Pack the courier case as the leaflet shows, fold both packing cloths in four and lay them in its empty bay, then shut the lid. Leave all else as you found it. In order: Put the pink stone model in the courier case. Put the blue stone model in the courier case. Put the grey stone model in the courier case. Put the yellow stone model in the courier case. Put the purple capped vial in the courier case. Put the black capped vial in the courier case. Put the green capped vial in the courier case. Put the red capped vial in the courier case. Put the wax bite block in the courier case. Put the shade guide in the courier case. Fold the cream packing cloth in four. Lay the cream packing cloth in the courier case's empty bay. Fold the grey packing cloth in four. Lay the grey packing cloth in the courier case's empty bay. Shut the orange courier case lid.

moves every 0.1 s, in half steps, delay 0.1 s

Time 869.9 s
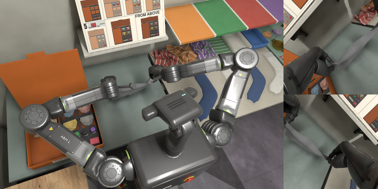C559 R531727406499600502453498588000t511543624i518550625m506545562r490543556l478542551e619658390 L478732391499600503518504402000t516461622i517446624m507455563r490457556l478458551e416673323

R517538457490500495500e502510506 L517538455488500497500
R514534465490500495500 L512536465488500497500
R514532467490498495500 L510536469490500497500
R512532471490500497500 L508532472490500497500
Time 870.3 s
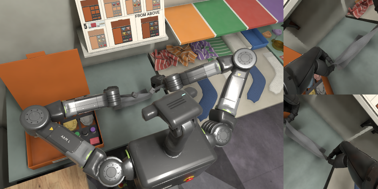C559 R535735396502600495453505588000t511543624i518550625m506545562r490543556l478542551e619660391 L481741381501600495518495402000t516461622i517446624m507455563r490457556l478458551e415677323

R510532475490500497500 L508532474490500497500e500510504
R509532479492500495500 L507532478492500497500e500508504
R509530479492500495500 L505530480492500497500
R505520486 L503520486
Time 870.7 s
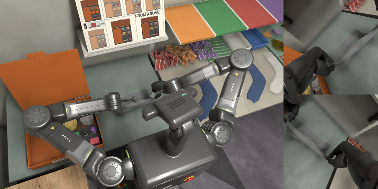C559 R537743391505599489453512587000t511543624i518550625m506545562r490543556l478542551e618663393 L483748376503599489518489402000t516461622i517446624m507455563r490457556l478458551e415679324

R502506494
hold
hold
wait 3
R495504520498500500500 L497502508496500498500
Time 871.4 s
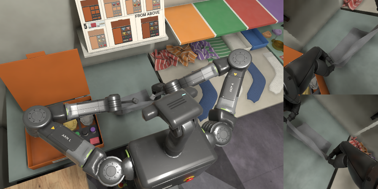C559 R537745390505599487453514587000t510543624i518550625m506545562r490543556l478542551e618664394 L484750375504599487518487403000t516461622i517446624m507455563r490457556l478458551e415681324

R489510539494500498500 L495504516494500498500
R487512549492500497500 L495506520494500498500
R487510549494500498500 L495508520494500498500
R487516539494500498500 L493512520494502498500
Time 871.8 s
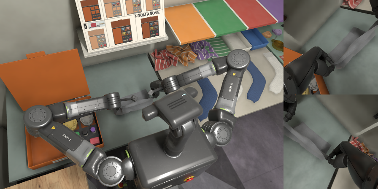C559 R535747396506598483453518587000t510543624i518550625m506545562r490543556l478542551e617666395 L483751378505599484518483403000t516461622i517446624m507455563r490457556l478458551e415681325

R488520529494500498500 L491514519494500498500
R490522525496500498500 L491516517494500498500
R490524527496500498500e483508509 L493518518494500498500
R490524527496500498500 L493518520
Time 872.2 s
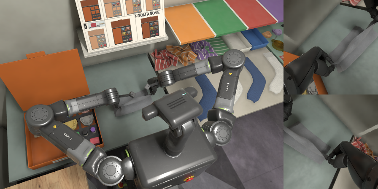C559 R533751403508597479454523586000t510543624i518550625m506545562r490543556l478542551e614669397 L481755382507598479517478404000t516461622i517446624m507455563r490457556l478458551e416683326

R490524527494500500500 L491518519496500498500
R490524527494500500500 L491518519494500498500
R488522529496500498500 L493518520494500498500
R488522527496500498500 L493516522496500500500
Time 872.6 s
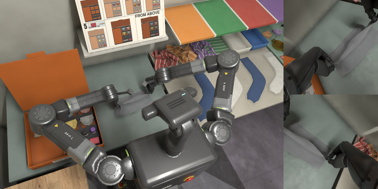C559 R530757409509596474454527584000t510543624i518550625m506545562r490543556l478542551e610672399 L480759386509596475517474405000t516461622i517446624m507455563r490457556l478458551e417686328

R490522525494500498500 L491516521494500498500e511502515
R490522525494500498500 L491516519494500498500e511504515
R490522523496500498500 L493514518496500498500
R495514514 L495510510
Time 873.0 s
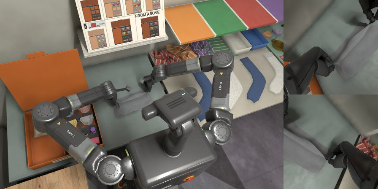C559 R528762415511595470454532583000t510543624i518550625m506545562r490543556l478542551e606675400 L478763391510595471516469406000t516461622i517446624m507455563r490457556l478458551e419687331

hold
R502498500
hold
hold
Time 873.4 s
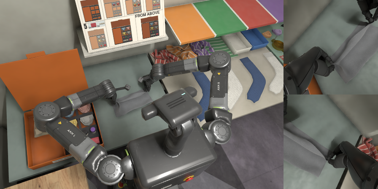C559 R527764417512595470454532583000t510543624i518550625m506545562r490543556l478542551e604677401 L477764392511595470516468407000t516461622i517446624m507455563r490457556l478458551e419688332

hold
R495504508496500500500 L498504504496500500500
R491510517492500497500 L495510510492500497500
R488512523492500495500 L493512512490500497500
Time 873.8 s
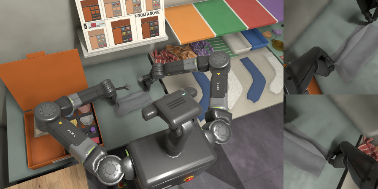C559 R527765418512594468455534582000t510543624i518550625m506545562r490543556l478542551e604678401 L477765393511594468516467407000t516461622i517446624m507455563r490457556l478458551e419688332

R489510521492500497500 L493512512492500497500
R493508516492500497500 L495508510494500498500
R495506512 L497504508494500498500
R497504510496500498500 L498502506
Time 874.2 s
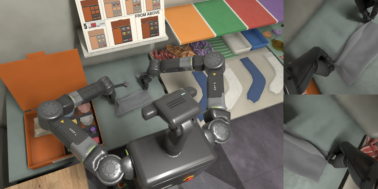C559 R525768422514591462456540580000t510543624i518550625m506545562r490543556l478542551e599681403 L476768396513592463515461409000t516461622i517446624m507455563r490457556l478458551e421690334

R497502512496500500500 L498504506496500500500
R495502512496500500500 L497506508496500498500
R495502510496500498500 L498504506496500498500
L498502502
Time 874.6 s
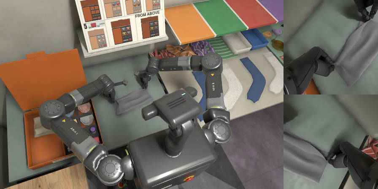C559 R523768425515590459456543579000t510543624i518550625m506545562r490543556l478542551e597683403 L475769397514590460515458411000t516461622i517446624m507455563r490457556l478458551e422691336

hold
hold
hold
hold
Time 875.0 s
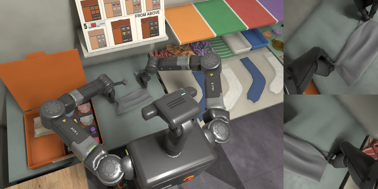C559 R523769425516590459456544578000t510543624i518550625m506545562r490543556l478542551e596683403 L475769397515590459515457411000t516461622i517446624m507455563r490457556l478458551e422692336

hold
L500494498504500502500t500496499i500505498r500500501
L498492498508500503500t500502500i500498500m500499503r500501504l501502502
L498490498508500503500t500509501i499490501m500503506r500502508l501501505
L498492498508500503500t500511502i499488502m500501506r500502506l501502505
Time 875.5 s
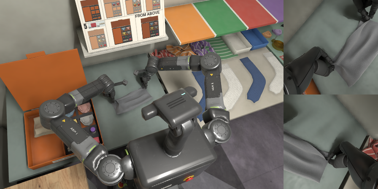C559 R523769425516590459456544578000t510543624i518550625m506545562r490543556l478542551e596683403 L475769398514591462515460410000t515461623i516446624m507455564r490458557l478458551e422691335

Lt499510502i498489501
Li499495501m500500503r500500502
Lt500502500m500500502r500500502l500500502
Lm500500502l500500502
